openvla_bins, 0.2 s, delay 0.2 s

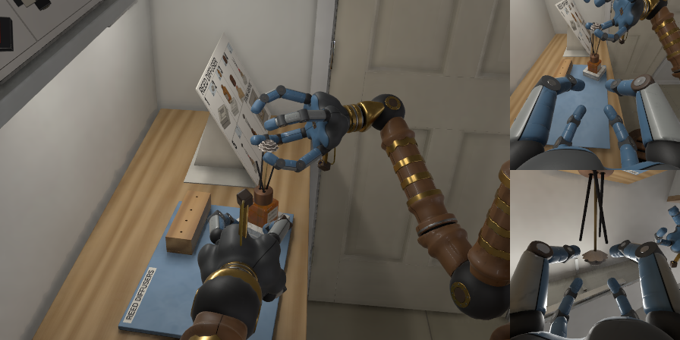R 21 -76 1111, -94 17 -31, 26 -23 -94, 82, tips 0 -51 179, 50 0 178, 0 51 178, -51 0 179. L -8 128 926, 9 -13 99, 75 -64 -16, 60, tips 0 40 179, 40 0 179, 0 -40 179, -40 0 179. Camera 787, 2 -85 -53

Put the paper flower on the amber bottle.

134 127 130 128 128 128 101 128 130 128 126 128 128 128 126 128 131 128 128 128 128 128 128 128 128 79 128 128 128 128 128 128 128 128 128 128 128 128
